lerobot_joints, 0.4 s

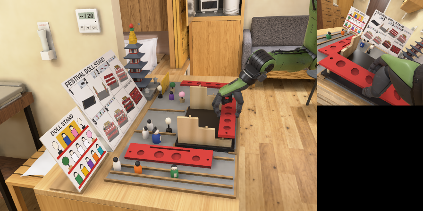R joints -27 26 134 -73 50, 339 -257 82, 7 11 -99, 88 -48 1, 47, tips 15 15 124, 24 78 125, 6 78 125, -10 43 56. Torso joints 862. Base. Camera 782 580 592, -19 -88 -45, -97 25 -7
{"j1.pos": -27.4, "j2.pos": 25.6, "j3.pos": 134.0, "j4.pos": -72.5, "j5.pos": 50.1, "grip.pos": 49, "thumb_x.pos": 15.4, "thumb_y.pos": 15.1, "thumb_z.pos": 124.4, "index_x.pos": 23.8, "index_y.pos": 77.6, "index_z.pos": 125.5, "middle_x.pos": 5.9, "middle_y.pos": 77.7, "middle_z.pos": 125.1, "ring_x.pos": -10.1, "ring_y.pos": 43.1, "ring_z.pos": 56.2, "t1.pos": 862.5, "forward.pos": 0.0, "left.pos": 0.0, "turn_left.pos": 0.0}

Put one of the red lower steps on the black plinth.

{"j1.pos": -26.7, "j2.pos": 26.4, "j3.pos": 132.6, "j4.pos": -71.9, "j5.pos": 50.8, "grip.pos": 34, "thumb_x.pos": 19.6, "thumb_y.pos": 57.1, "thumb_z.pos": 110.4, "index_x.pos": 21.5, "index_y.pos": 56.2, "index_z.pos": 121.1, "middle_x.pos": 5.2, "middle_y.pos": 57.9, "middle_z.pos": 118.9, "ring_x.pos": -10.1, "ring_y.pos": 42.3, "ring_z.pos": 56.7, "t1.pos": 862.5, "forward.pos": 0.0, "left.pos": 0.0, "turn_left.pos": 0.0}
